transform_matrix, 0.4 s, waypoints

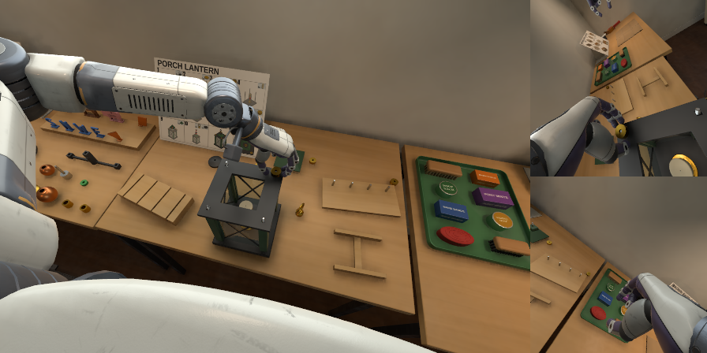R 416 -407 1107, 0 0 -100, 100 -2 0, 22, tips 15 21 124, 15 73 125, 6 43 74, -10 40 66, -21 40 59. L 462 74 983, 0 1 -100, -27 96 1, 30, tips 16 -24 124, 23 -69 125, 6 -69 125, -10 -40 64, -22 -39 56. Base. Head 14 55. Camera 120 17 1453, 56 14 -82, 24 -97 0
right matrix: 0.022 1.000 0.004 0.416 1.000 -0.022 0.000 -0.407 0.000 0.004 -1.000 1.107; gripper: 0.022; thumb: 0.015 0.021 0.124; index: 0.015 0.073 0.125; middle: 0.006 0.043 0.074; ring: -0.010 0.040 0.066; little: -0.021 0.040 0.059
left matrix: -0.962 -0.272 -0.004 0.462 -0.272 0.962 0.006 0.074 0.002 0.007 -1.000 0.983; gripper: 0.030; thumb: 0.016 -0.024 0.124; index: 0.023 -0.069 0.125; middle: 0.006 -0.069 0.125; ring: -0.010 -0.040 0.064; little: -0.022 -0.039 0.056
base: 0.000 0.000 0.000
head: 0.240 0.961

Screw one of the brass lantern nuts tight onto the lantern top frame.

right matrix: 0.022 1.000 0.003 0.416 1.000 -0.022 -0.001 -0.407 0.000 0.003 -1.000 1.107; middle: 0.006 0.044 0.074; ring: -0.010 0.040 0.065; little: -0.021 0.040 0.060
left matrix: -0.623 -0.782 -0.005 0.462 -0.782 0.623 0.004 0.073 0.000 0.006 -1.000 0.983; gripper: 0.031; thumb: 0.015 -0.024 0.124; index: 0.024 -0.069 0.125; ring: -0.010 -0.040 0.065; little: -0.021 -0.039 0.059
